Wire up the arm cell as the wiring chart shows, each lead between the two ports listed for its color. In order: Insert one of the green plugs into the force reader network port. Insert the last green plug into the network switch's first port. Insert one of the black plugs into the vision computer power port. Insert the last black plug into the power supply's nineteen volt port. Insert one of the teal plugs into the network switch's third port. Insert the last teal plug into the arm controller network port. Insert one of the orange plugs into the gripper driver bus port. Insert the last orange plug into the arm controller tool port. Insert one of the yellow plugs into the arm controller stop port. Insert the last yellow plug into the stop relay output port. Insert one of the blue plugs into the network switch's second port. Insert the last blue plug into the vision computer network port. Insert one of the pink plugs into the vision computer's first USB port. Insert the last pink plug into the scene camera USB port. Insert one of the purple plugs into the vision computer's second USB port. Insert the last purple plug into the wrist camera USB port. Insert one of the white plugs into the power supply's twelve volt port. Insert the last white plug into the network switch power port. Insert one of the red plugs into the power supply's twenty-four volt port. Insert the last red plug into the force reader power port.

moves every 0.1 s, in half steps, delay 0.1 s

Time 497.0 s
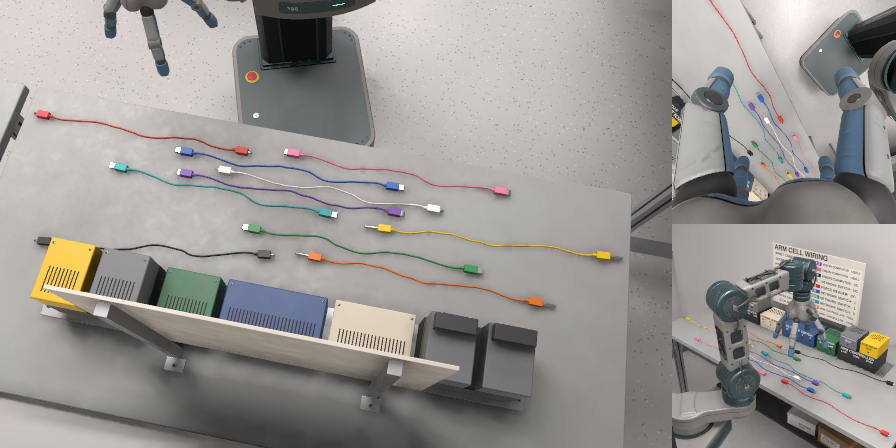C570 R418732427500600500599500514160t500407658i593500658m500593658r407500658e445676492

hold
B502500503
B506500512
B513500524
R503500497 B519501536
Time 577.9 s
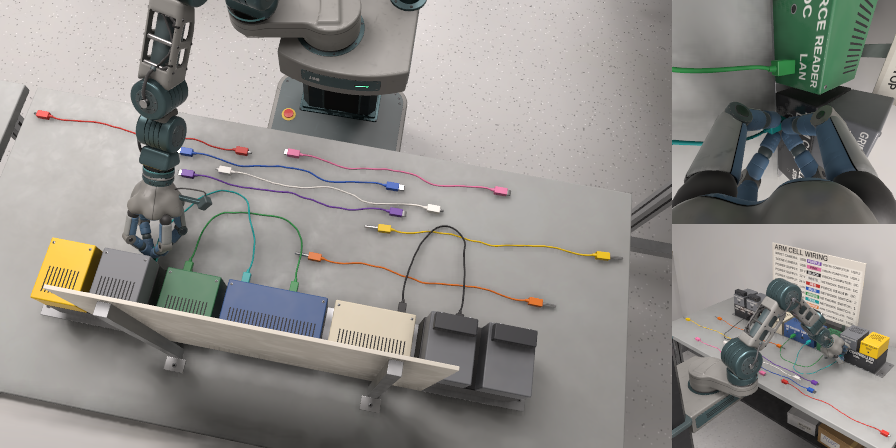C570 R407795337482572433422448466008t500481655i509500651m500509651r480500656e436694424

R499500491
R498498494
R499498496500500500500t500519490r535501475
hold
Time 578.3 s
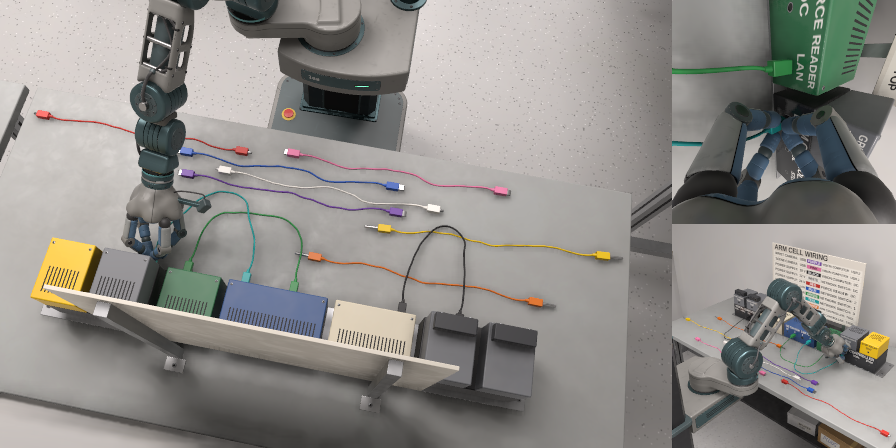C570 R407795336482572433422448466009t500481655i509500651m500509651r480500656e436694424

Rr535501474
R499500496
R497500492
R496500488
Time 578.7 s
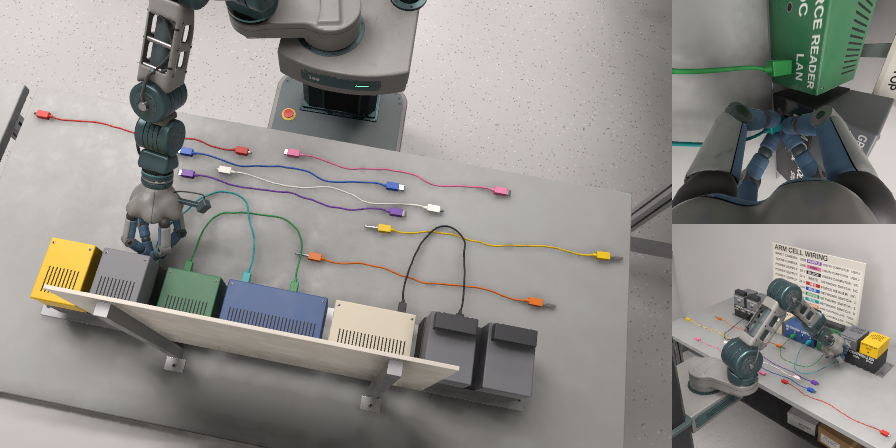C570 R407795336482572433422448466009t500481655i509500651m500509651r480500655e436694423

R497502482
R497502482
R497500478
R496500476
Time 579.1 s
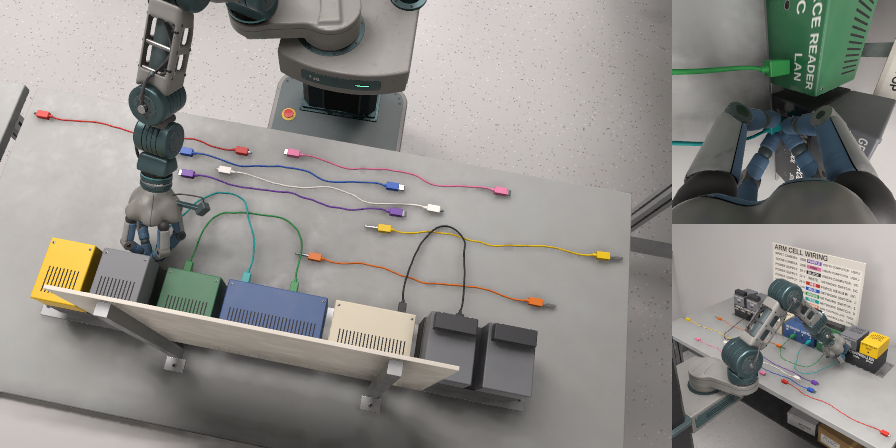C570 R406795334482572434421449466009t500481655i509500651m500509651r480500655e436695422

R495500479
Rt500521487r533500477
R499498491
R501498497
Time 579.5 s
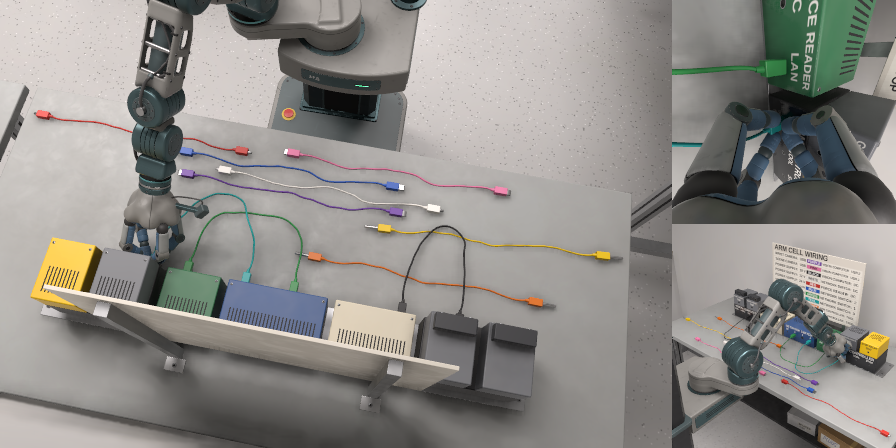C570 R406795333482573434421449465009t500481655i509500651m500509651r480500655e436695422

R501498502
R502498506
hold
hold
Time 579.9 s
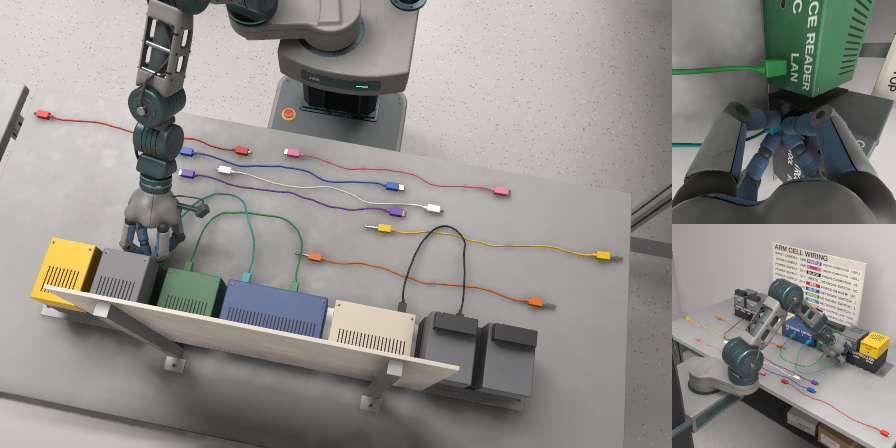C570 R406795334481572433422448466009t500481654i509500651m500509651r480500655e436695422

R501500502t500516492i483500488m500483488r526500484
R502500499t500506498i494500497m500494497r510500496
Rt500499500i501500500m500501500r499500500
Rt500497500i503500500m500503500r497500500
R499502503t500496499i504500499m500504499r496500499
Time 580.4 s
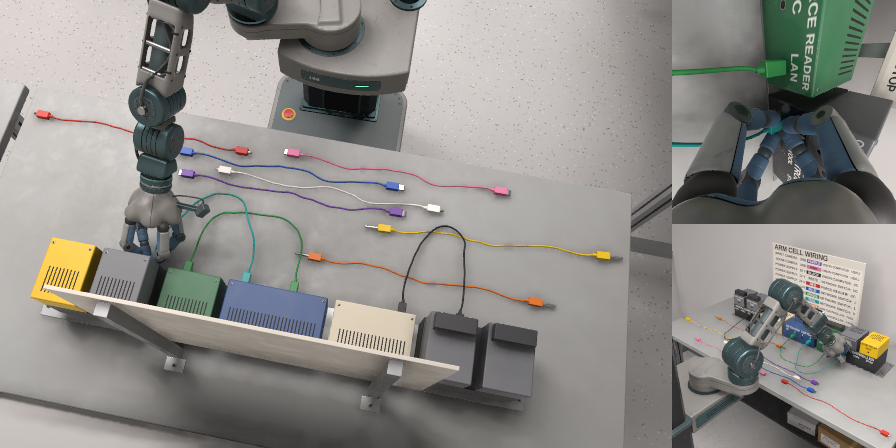C570 R406795334481572433422448466013t500479655i510500652m500511652r478500656e436695422

R502502506i503500500r498500499
R504500512
R504498519
R508486526500508500500t500500501i506500502m500506502
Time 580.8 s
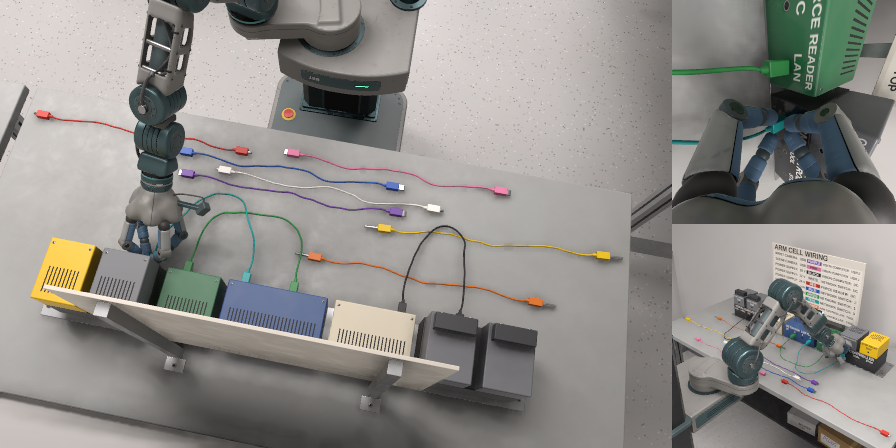C570 R407795336481572433422448466019t500476654i513500651m500514651r475500655e436694424

R516474530500516500500t500498502i510500504m500510504r498500501
R529468536500524500500t500497502i512500505m500512505r497500502
R542470539500530500500t500496502i510500504m500510504r496500502
R555474537502534499500i507500503m500507503
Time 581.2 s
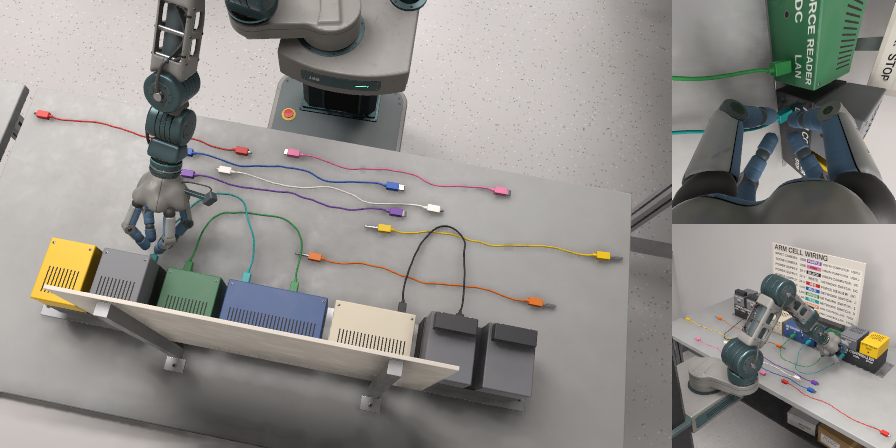C570 R411790343473572436418448477031t500473656i523500655m500524655r473500656e445687429

R567480534500536500500
R578486529500538500500i503500501e573484493
R586488523500538500500e573496483
R592492517499538503500e576500469
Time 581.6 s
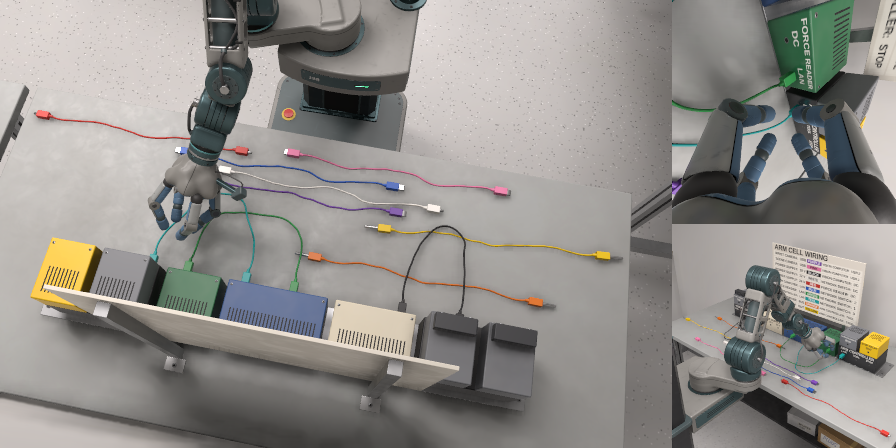C570 R426786350458572444414449499039t500471657i529500657m500529657r471500657e460683428

R597494511499538503500r499500500e580506461
R603496502498538501500
R607496496498536501500
R608500491501534502500
